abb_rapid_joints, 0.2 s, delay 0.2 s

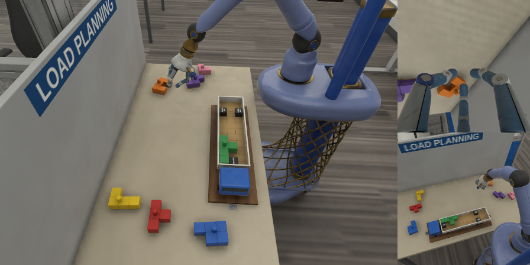R joints -19 34 -13 104 28 19 -20, 621 89 119, 42 9 -90, 90 7 42, 30, tips 0 -23 147, 20 11 147, -20 11 147. Torso joints 590. Base. Camera 452 1045 803, 4 -69 -72, -100 -6 1
MoveAbsJ [-18.6,34.1,-13.3,104.1,27.7,19.0,-20.2], vmax, fine, tool0;
g_MoveTo 29.7;
Set_thumb [0.0,-23.1,146.5];
Set_index [19.7,11.5,146.6];
Set_middle [-19.7,11.1,146.9];
Set_torso [589.6];
Set_base [0.0,0.0,0.0];

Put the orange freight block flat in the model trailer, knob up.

MoveAbsJ [-10.5,41.7,-13.2,93.5,24.8,20.5,-26.0], vmax, fine, tool0;
Set_thumb [0.0,-22.7,146.5];
Set_index [19.8,11.6,146.5];
Set_middle [-19.6,11.0,146.9];
Set_base [-0.2,0.0,0.0];
